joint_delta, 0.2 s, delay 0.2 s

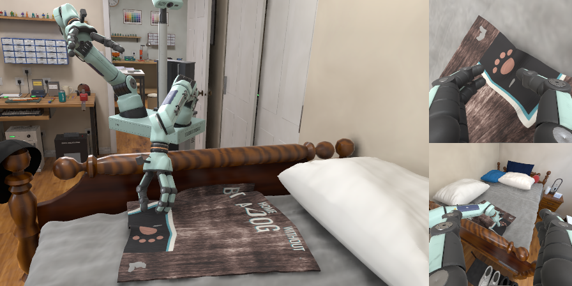R joints -10 52 56 51 -38 54 44, 710 242 1450, 30 87 -39, 94 -33 0, 152, tips 0 -92 177, 15 91 178, -15 91 178. L joints 24 60 3 40 -40 51 48, 849 601 978, 45 20 -87, -15 -94 -30, 65, tips 0 45 176, 15 -43 178, -15 -43 178. Torso joints 578. Camera 1598 1186 1526, -85 -42 -32, -46 89 5

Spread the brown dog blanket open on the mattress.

R499500500499500500500500t500500500i500499500m500500500 L487544519459492496406500t500500500i500500500m500500500
